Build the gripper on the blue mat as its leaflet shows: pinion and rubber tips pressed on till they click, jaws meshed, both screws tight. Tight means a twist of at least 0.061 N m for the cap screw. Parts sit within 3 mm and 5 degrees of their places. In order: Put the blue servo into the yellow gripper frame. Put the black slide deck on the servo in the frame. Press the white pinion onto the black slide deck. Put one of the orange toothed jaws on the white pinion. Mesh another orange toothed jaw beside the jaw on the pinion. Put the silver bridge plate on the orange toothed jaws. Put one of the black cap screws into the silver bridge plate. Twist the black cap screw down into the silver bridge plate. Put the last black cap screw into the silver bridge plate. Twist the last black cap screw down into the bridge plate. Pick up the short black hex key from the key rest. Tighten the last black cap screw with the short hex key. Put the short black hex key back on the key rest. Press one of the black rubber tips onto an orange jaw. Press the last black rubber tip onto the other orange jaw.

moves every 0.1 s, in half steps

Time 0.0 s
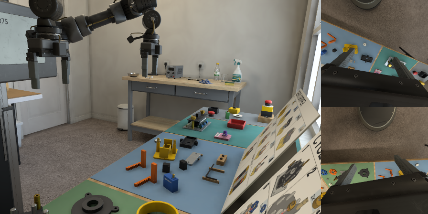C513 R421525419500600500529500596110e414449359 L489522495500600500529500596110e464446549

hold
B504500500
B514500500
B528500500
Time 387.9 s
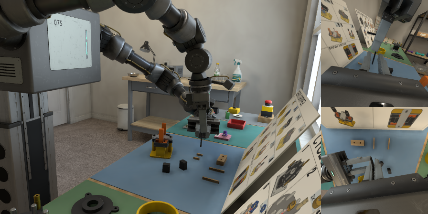C513 R536557422514599497479500402004e484461388 L536560424479500402402500521020e509531539

L494500482
L496500488
L499498493
L500500496
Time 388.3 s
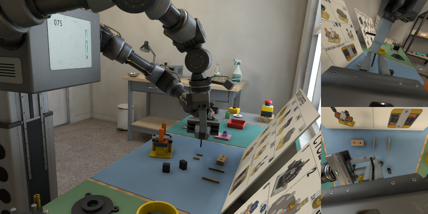C513 R536557422514599497479500402004e484461388 L535560421479500402402500521020e509532537

hold
L499502497
hold
hold
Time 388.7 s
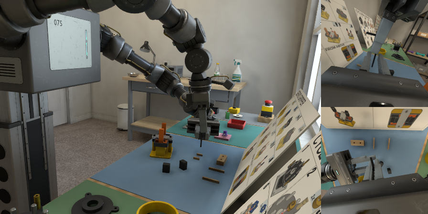C513 R536557422514599497479500402004e484461388 L535560421479500402402500521020e509532537

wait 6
L500500500500500500479
hold
hold
hold
L500500500
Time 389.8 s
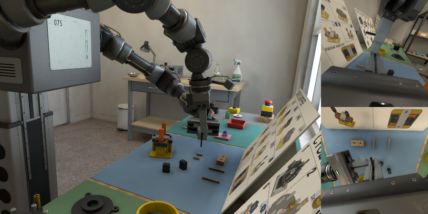C513 R536557422514599497479500402004e484461388 L535560421479499402402500521004e509532537

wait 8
R499500502500498500516
hold
hold
R498498499
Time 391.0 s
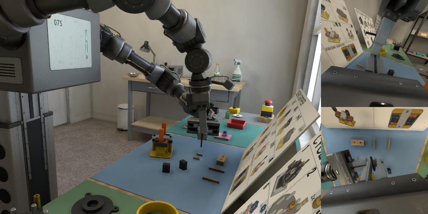C513 R536557422514599497480500402020e484461388 L535560421479500402402500521003e509532537

hold
hold
hold
hold
hold
R500500500
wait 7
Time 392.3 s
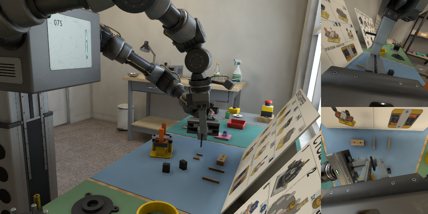C513 R536557422514599497480500402020e484461388 L535560421479500402402500521003e509532537

hold
R486488503
R470478505500500500520
R450468501
R436468488501500503500
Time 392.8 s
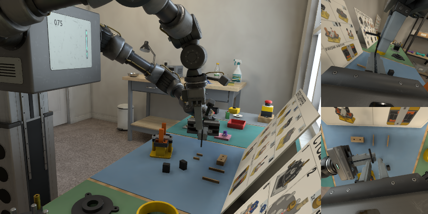C513 R531553423514599497480500402026e482457385 L535560421479499402402500521003e509532537

R426474469500500504500
R424486449501500507500
R422492437501500507500
R419494434501500507500 L500500500503500499500
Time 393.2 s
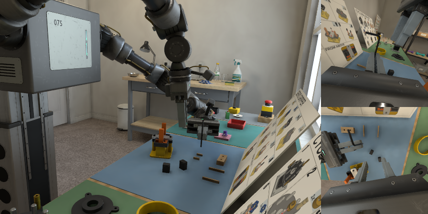C513 R515549413511599498480500402040e477450367 L535561421479500402402500521003e510532537

R419494434501500507500e470478422 L499502497508500497500
R425494436501500507500 L502506496515502495500
R430494434501500509500 L502510494525504491500
R432496430501498509500 L506516492533504488500
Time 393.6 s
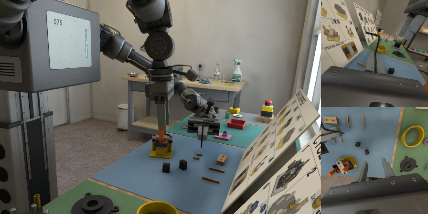C513 R503548402508600499480500402040e472448357 L535562420478509403403501522003e512528536

R430490429501498507500 L506518492538506486500
R425486432501500507500 L506520492538506486500
R424488433501500507500e446484432 L507516494538506486500
R429492438501500507500e448488437 L506516496538506486500
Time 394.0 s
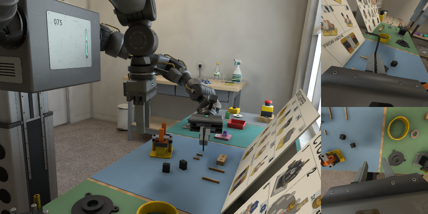C513 R489546389503600500481500402040e463445342 L536565419477534409404504526003e518517533

R446496453501500507500e459494453 L506516496538506486500
R466500468e476498470 L505516493538504486500
R480502481e485500483 L507518494538504486500
R488500486 L507514494538506488500
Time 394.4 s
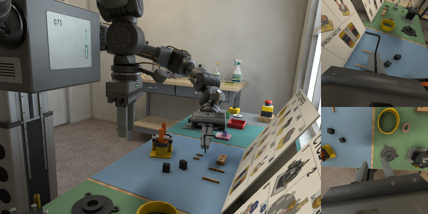C513 R481546382501600500480500402040e457444335 L537568418478558421405506531003e522506525

R492500492 L506516496540506488500
R493500495 L506514496540506487500
R497502497 L506516496538504486500
L507514499538504486500
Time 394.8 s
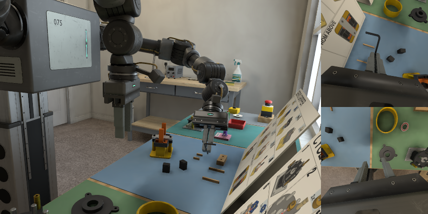C513 R480546381500600500481500402040e456445334 L539572417481577439407505536003e525495512

R500500500 L507514499538504486500
L509512499538506486500
L507514499538506486500
L509512499538506486500
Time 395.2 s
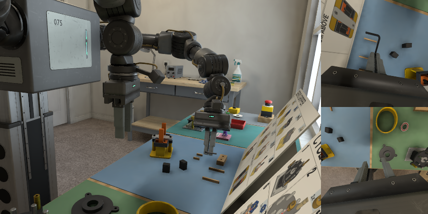C513 R480546381500600500481500402040e456445334 L540574417487591461408504540003e523488496

L509512499538506486500
L511512500538506486500
L508512501538504486500
L509512499536504487500
